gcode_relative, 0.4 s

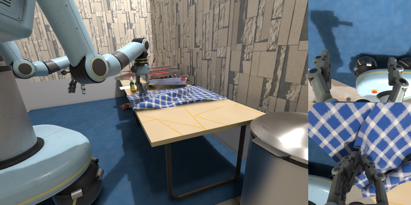R 498 -264 377, 0 3 -100, 24 -97 -3, 3. L 465 242 342, -24 0 -97, 0 -100 0, 104. Camera -158 -704 582, 82 47 -32, 48 -88 -7

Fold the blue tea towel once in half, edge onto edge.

T1 G91 G1 X1.6 Y0.4 Z4.1 A0.1 B0.0 C-0.5 S1.3
